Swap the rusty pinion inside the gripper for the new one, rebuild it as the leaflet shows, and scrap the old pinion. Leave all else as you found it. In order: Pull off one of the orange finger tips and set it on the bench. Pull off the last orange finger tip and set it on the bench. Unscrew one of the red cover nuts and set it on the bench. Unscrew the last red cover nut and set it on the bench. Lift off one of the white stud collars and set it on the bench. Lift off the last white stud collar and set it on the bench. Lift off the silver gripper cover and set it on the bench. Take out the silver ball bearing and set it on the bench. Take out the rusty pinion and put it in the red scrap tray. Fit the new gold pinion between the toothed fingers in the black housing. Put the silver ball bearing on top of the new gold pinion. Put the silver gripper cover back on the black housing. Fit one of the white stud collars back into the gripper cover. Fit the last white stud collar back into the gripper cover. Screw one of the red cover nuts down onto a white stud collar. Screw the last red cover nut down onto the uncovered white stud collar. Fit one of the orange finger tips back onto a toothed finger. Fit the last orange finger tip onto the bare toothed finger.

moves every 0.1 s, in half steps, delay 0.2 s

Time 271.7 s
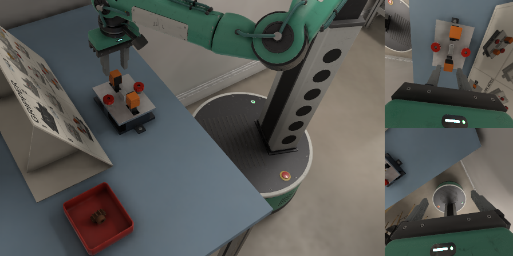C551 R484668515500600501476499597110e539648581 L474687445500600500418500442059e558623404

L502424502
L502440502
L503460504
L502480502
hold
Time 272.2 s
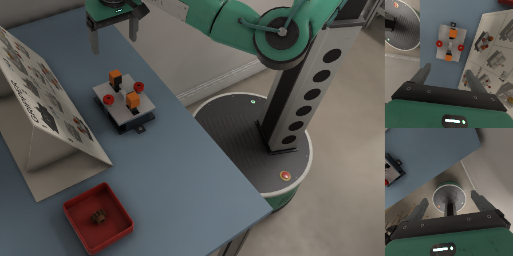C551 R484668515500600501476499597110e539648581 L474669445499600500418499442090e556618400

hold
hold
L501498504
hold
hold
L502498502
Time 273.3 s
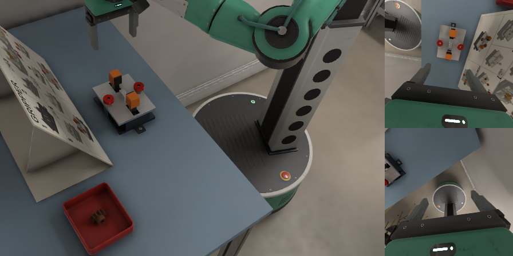C551 R484668515500600501476499597110e539648581 L474667445500600500418500442090e556618400

hold
hold
hold
hold
hold
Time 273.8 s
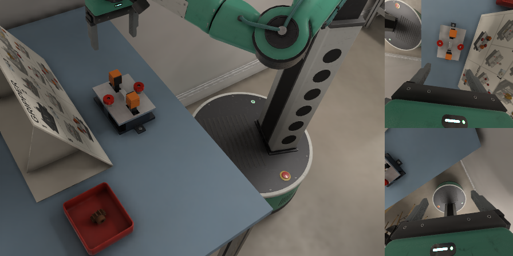C551 R484668515500600501476499597110e539648581 L474667445500600500418500442090e556618400

done
